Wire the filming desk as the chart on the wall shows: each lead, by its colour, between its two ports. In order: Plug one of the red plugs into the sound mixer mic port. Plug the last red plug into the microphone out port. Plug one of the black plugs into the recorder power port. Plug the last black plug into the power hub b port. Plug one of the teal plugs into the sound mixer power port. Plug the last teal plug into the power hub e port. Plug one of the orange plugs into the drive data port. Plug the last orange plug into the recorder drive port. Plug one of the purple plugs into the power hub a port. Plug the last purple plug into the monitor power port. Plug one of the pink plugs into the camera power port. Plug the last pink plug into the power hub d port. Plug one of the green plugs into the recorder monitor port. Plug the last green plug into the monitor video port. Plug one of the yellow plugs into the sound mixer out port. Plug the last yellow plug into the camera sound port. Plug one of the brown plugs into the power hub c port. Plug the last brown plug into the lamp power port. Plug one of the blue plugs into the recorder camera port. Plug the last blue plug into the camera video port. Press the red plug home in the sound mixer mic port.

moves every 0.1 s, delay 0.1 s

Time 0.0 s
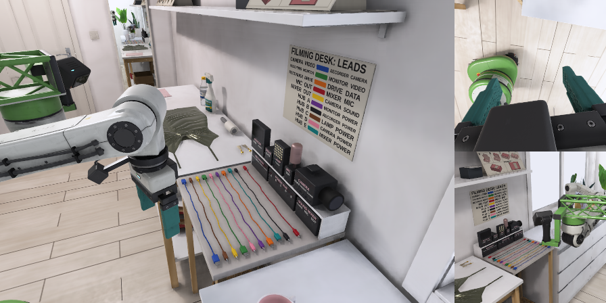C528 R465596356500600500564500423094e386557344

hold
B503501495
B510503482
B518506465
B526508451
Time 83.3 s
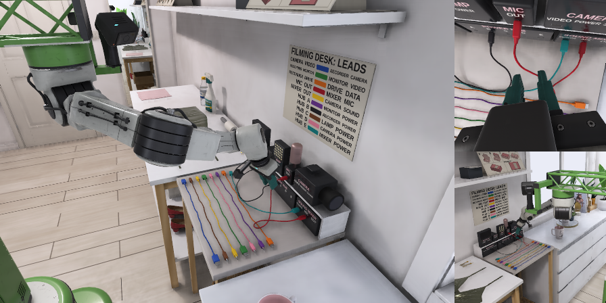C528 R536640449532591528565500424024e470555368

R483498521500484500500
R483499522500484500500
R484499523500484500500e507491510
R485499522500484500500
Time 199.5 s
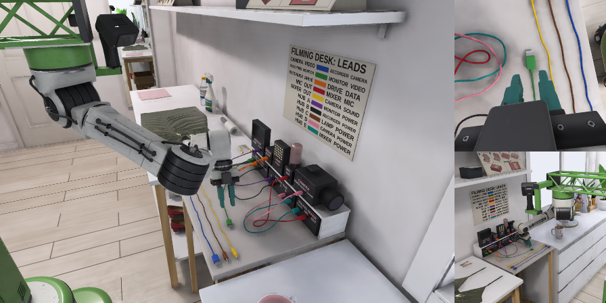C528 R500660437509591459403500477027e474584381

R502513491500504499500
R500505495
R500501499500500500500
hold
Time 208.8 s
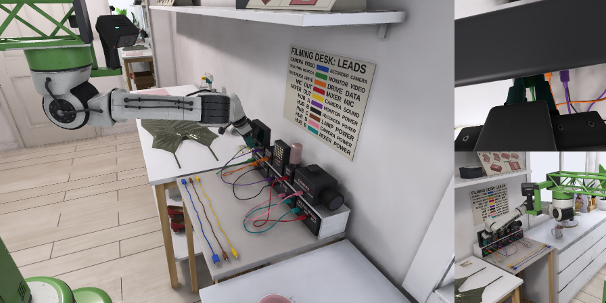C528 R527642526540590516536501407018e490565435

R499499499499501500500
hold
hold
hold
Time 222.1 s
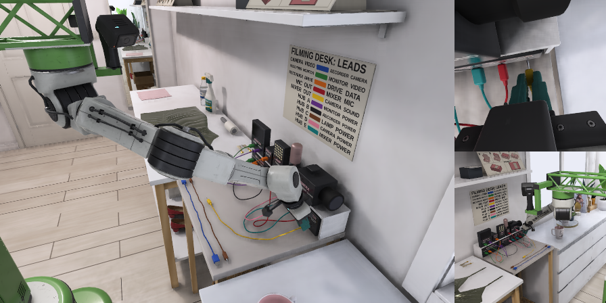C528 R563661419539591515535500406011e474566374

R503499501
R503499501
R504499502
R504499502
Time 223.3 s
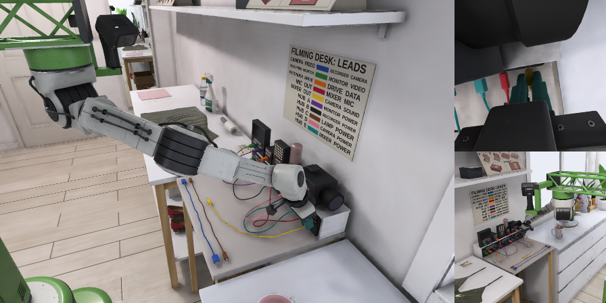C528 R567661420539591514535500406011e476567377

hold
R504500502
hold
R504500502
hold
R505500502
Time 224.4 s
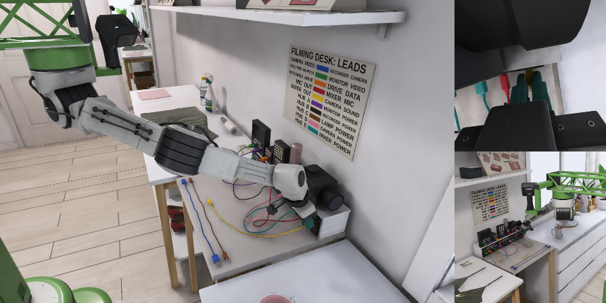C528 R567661420539591514535500406011e476567377

R498500500
hold
R498500500
hold
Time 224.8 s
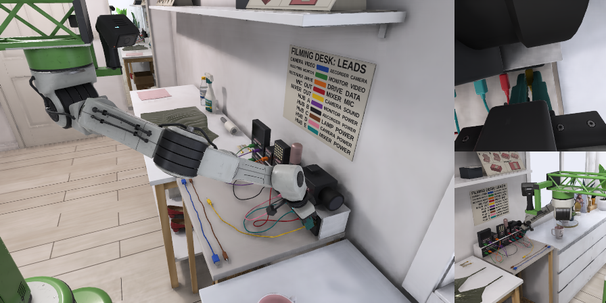C528 R567661420540591515535500406011e476568377

hold
R498500500500500500514
R498500500500500500509
hold
hold
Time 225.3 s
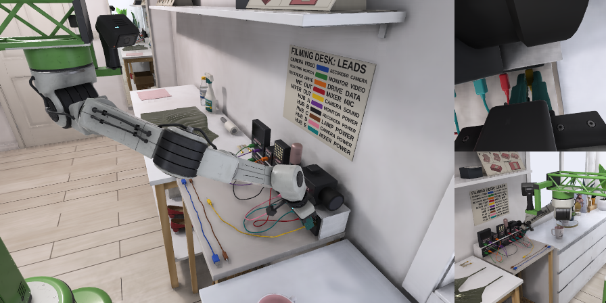C528 R566662420540590515535500406019e475568377

hold
hold
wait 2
R497494499
R494487498
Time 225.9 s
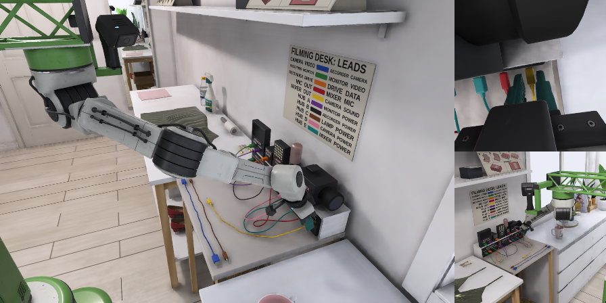C528 R566661420540591515535500406020e475567376

R489477495e494479487
R485470492500499500500
R481464490500497501500
R478463489500495501500
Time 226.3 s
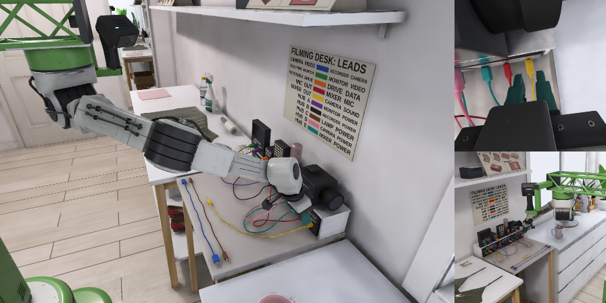C528 R561651417540591515536499407020e470557369

R477471491500494500500e482472480
R478481494501493500500
R478488500501491501500
R477490504500489501500
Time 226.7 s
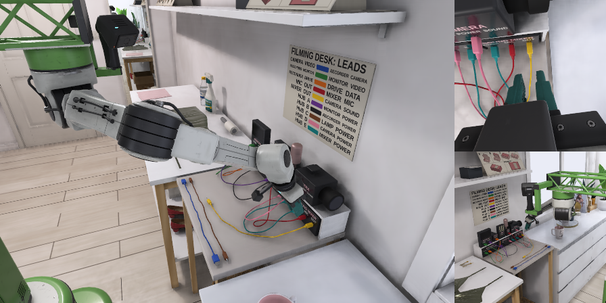C528 R551640414538591519545500411020e463547361

R476491508500486500500
R475492510500485500500e491486493
R475493512500484500500
R474494515500483500500
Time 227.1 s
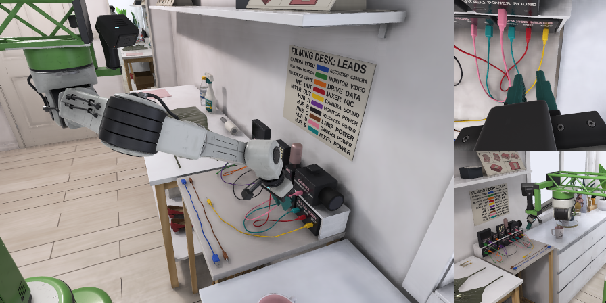C528 R541636418533591526562500422020e459542358

R474496516500482500500
R474496516500483501500
R475498515500484501500e497491500
R475499514500484500500
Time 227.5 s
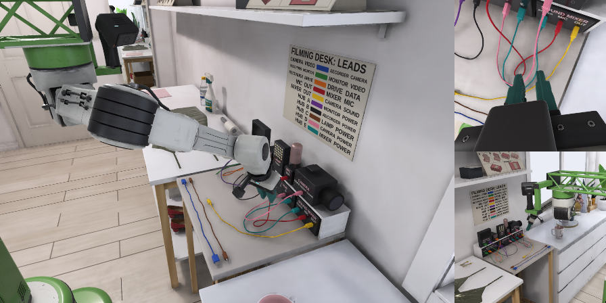C528 R530635425525591534580500440020e457538357

R476500514500484500500
R477501514500485500500
R477503514500485501500
R476504514500485501500e501500501
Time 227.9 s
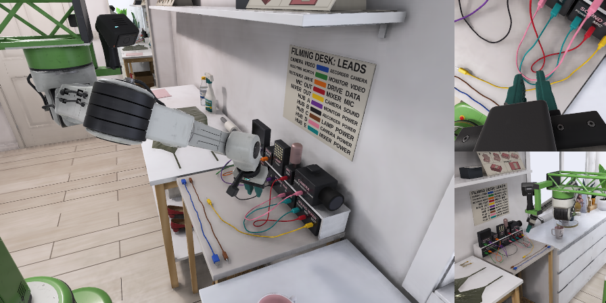C528 R520635431517591538592499460020e456538357

R477505514500485500500
R477506514500486500500
R477507515501486500500e505504503
R477509516500485500500
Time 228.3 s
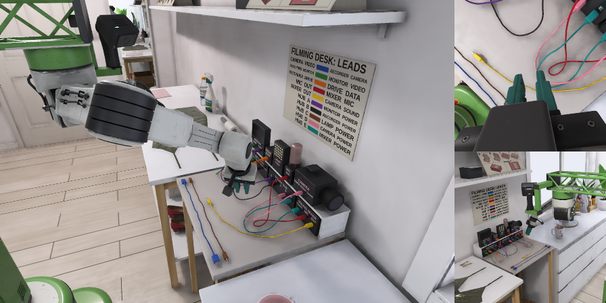C528 R510637437508591541598500481020e458539357

R476511516500485500500
R477512516500485501500
R478512515500485501500
R477512514500485500500
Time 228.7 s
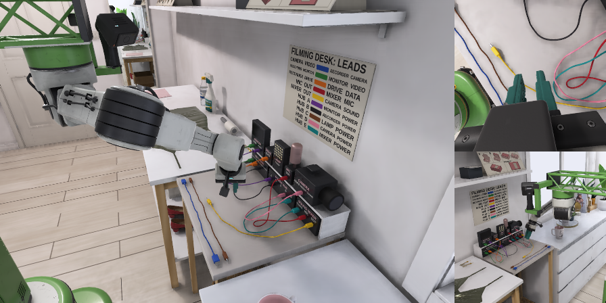C528 R500642444499591542600500503020e461543360

R477514514500486500500
R479516515500486500500e511510510
R480521516500486500500
R479527515500486500500
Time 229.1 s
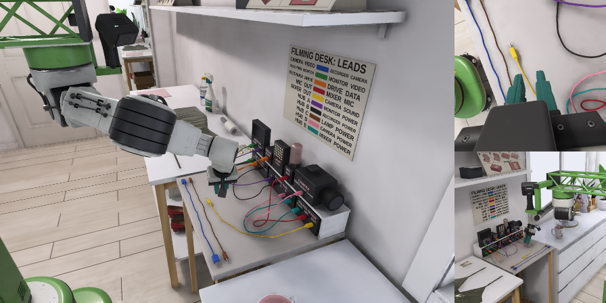C528 R491649451490591541597500524020e466548364

R482529514500488500500
R486528513500490500500e513521515
R490521509500492500500
R494513506500495500500
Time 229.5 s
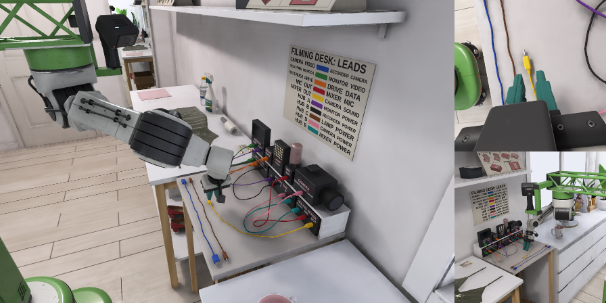C528 R484661457483591539591500541020e471557369

R497505502
hold
hold
hold
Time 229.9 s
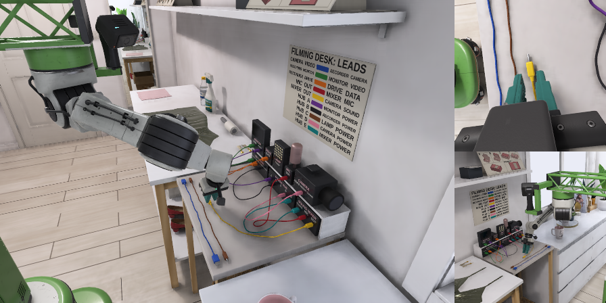C528 R483663458481591538590500543020e471558370

R500502502
R499504504
R498507506
R498509506
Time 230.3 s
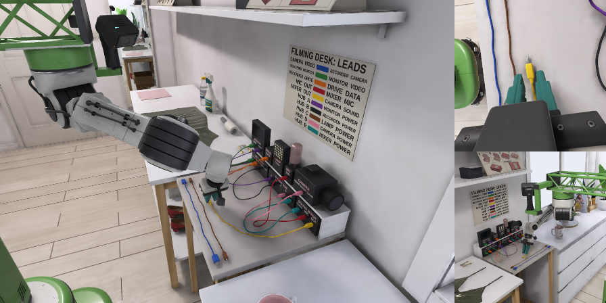C528 R483665459482591538590500543020e472560371

R498510506
R498510504
R499508502
R499505501
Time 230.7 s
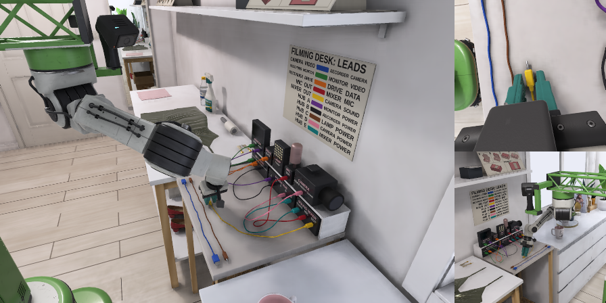C528 R482669461481591538590500543020e473565372

R500502500
hold
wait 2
R499500500500500500480
hold
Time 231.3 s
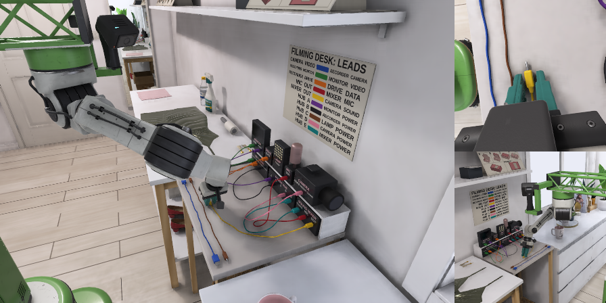C528 R482670461482591538590500543020e473565372

hold
hold
hold
hold
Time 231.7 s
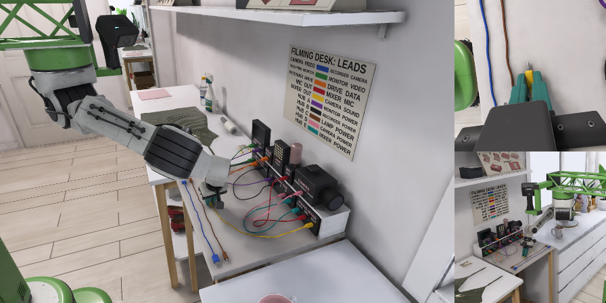C528 R482670461482591538590500543011e473565372

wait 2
R501493500500501500500
R503486499500503500500
R506478499500505500500
R508473499500508500500
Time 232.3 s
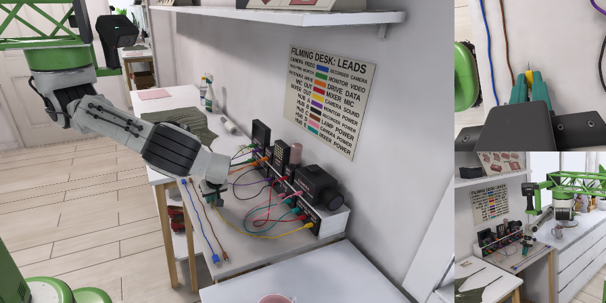C528 R483665461483591539592500539011e472562371

R512470498500511500500e494479491
R517470495500514500500
R522472492500515500500
R524474490500516500500
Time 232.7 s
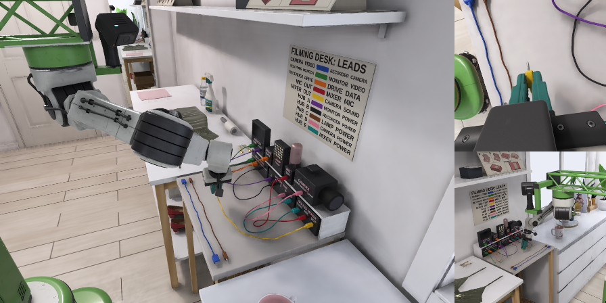C528 R490652459491591541598500521011e468554366

R525476488500516500500
R524480487500517500500e491486492
R524485487500516500500
R523488487500516500500
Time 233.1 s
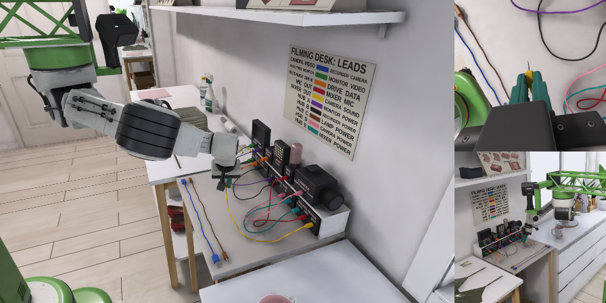C528 R500644453501591542600500497011e464548362

R522489486500515500500
R521491485500515500500
R521492485500515499500
R522492484500516499500
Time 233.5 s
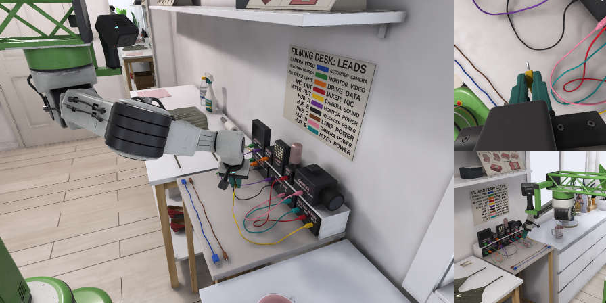C528 R510639447511591541597500474011e461547359

R523492483500516500500e494497494
R523492482500515500500
R524493483500515500500
R523495484500516500500
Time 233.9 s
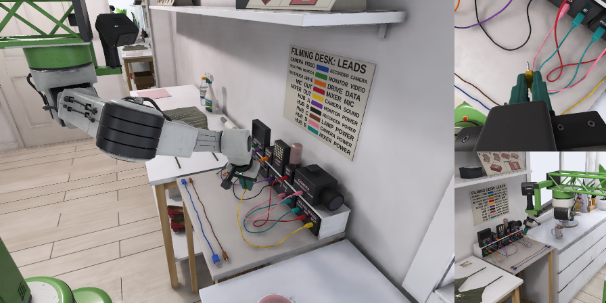C528 R520636439520591537588500452011e459546357

R523497484500516499500e499502499
R523499484500515499500
R523500485500515500500
R523500487500515500500
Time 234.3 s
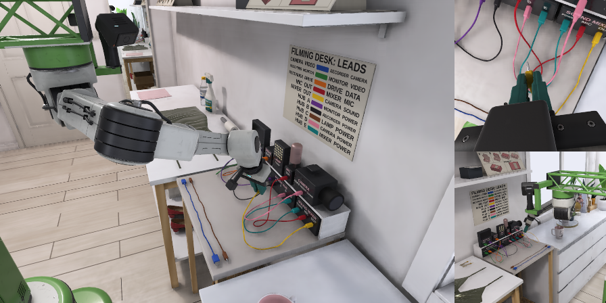C528 R530636432528591532575500434011e459548357

R525501488500516500500
R526503487500516500500
R525504488500516499500
R525505489500516499500
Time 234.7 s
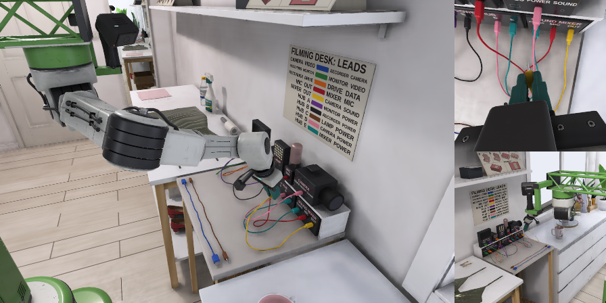C528 R540637427535591524557500418011e461552358

R526506493500515500500e512509512
R528507497500514500500
R529508501499511500500
R529508503499509499500
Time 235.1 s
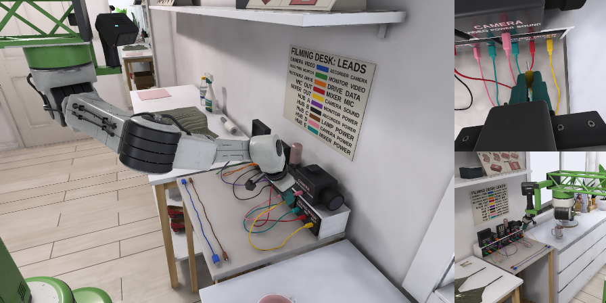C528 R552640425538591517539500408011e467557364

R522505504500505499500
R513502504
R505500502
R501500501
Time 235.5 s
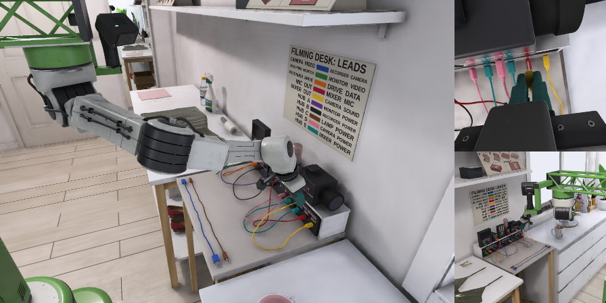C528 R559642426540591515535500406011e470560369

hold
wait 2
R500501501e502497502
R501502503
R501501503
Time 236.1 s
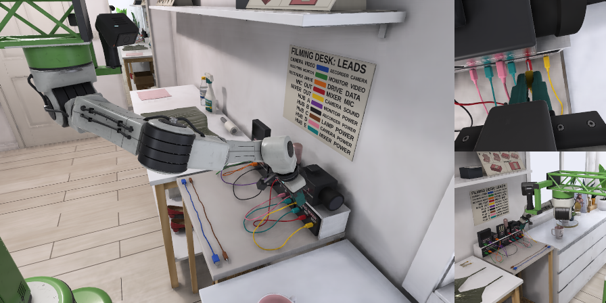C528 R559642427540590515535500406011e471560369

R502499501
R501500500
hold
hold
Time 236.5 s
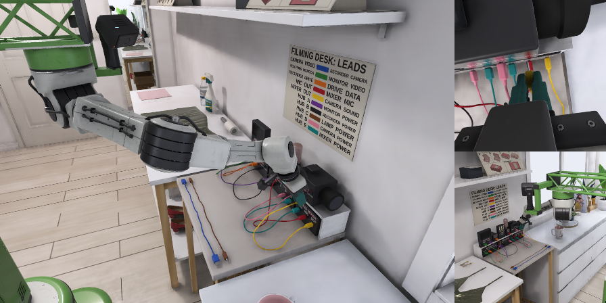C528 R560643427540590515535500406011e471560370

R500499500
R500498501
R501498501
R501499501
hold
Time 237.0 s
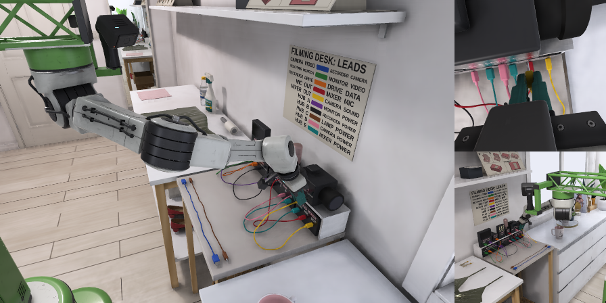C528 R560642428540590515535500406011e472560370

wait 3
R501500500
hold
hold
R501499500
R503499501
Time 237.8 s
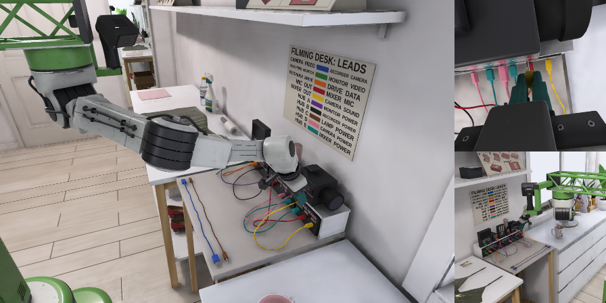C528 R560642428540590515535500406011e472560371

R503499502
R503499502
R503499501
R504499502500500500500
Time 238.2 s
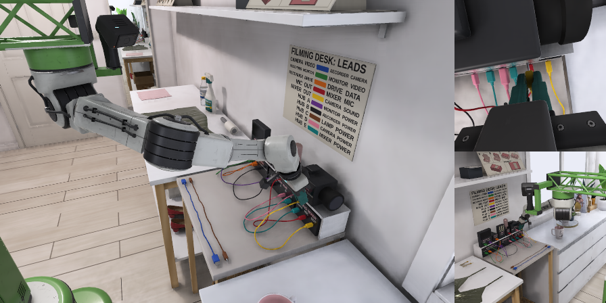C528 R562642428540591515535500406011e473560372

R504499502
R505500502
R505500502
R505500502
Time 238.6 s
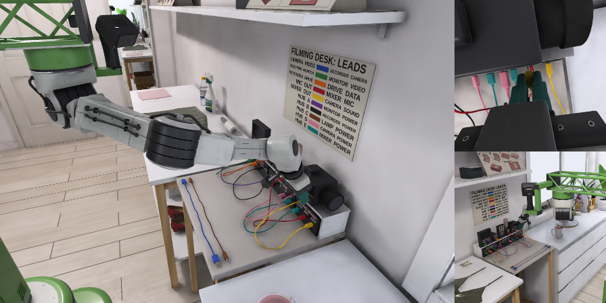C528 R563642428539591515535500406011e474560373

R506500502
R506500503
R506500502
R505500502
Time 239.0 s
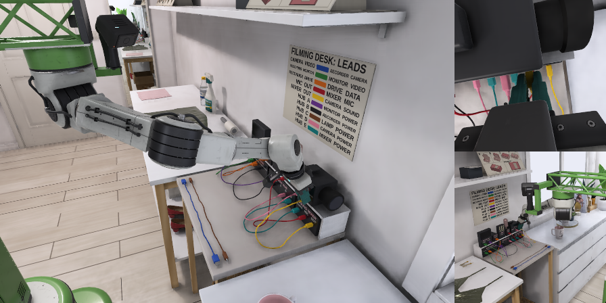C528 R564642429539591515535500406011e474560374

hold
hold
R502500501
R501500500
R499500499
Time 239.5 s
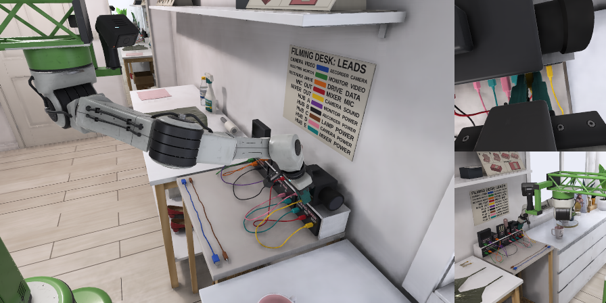C528 R564642429539591515535500406011e474560374

R498500499
hold
hold
R498500499500500501515
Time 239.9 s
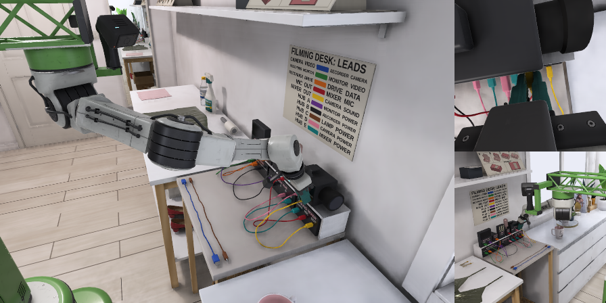C528 R564642429540590515535500406011e474561373

R498500500500500501509
hold
hold
hold
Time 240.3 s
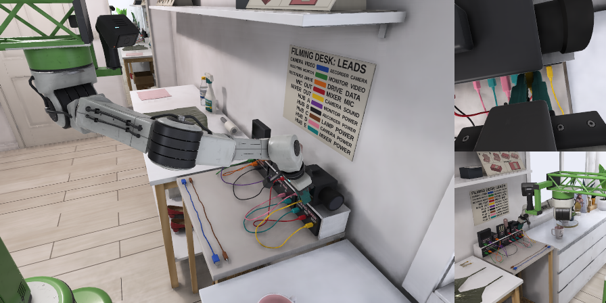C528 R564642429540591515535500406013e474561373

hold
hold
R500499500
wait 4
R500500500
hold
hold
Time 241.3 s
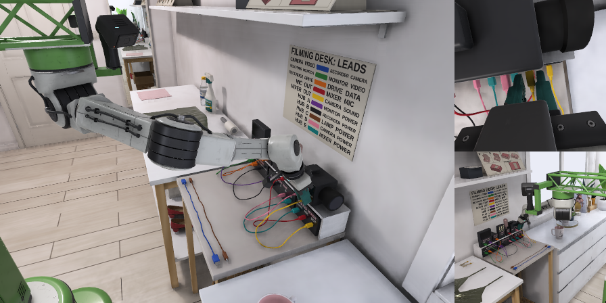C528 R564642429539591515535500406020e474561373

hold
R497493499
R494486497e496486494
R489481494500501499500
R484481492500504499500
